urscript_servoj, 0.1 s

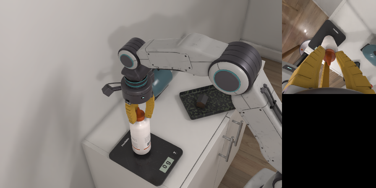R joints -2 32 79 69 125, 529 15 1012, 0 0 -100, 84 -55 0, 34. Torso joints 455. Camera 133 517 1768, 42 -55 -72, -82 -56 -5
servoj([-0.0306, 0.5629, 1.3743, 1.2006, 2.1835])
rq_move(169)
set_torso([0.455])

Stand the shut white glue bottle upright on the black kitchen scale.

servoj([-0.0414, 0.5565, 1.3895, 1.1916, 2.1800])
rq_move(245)
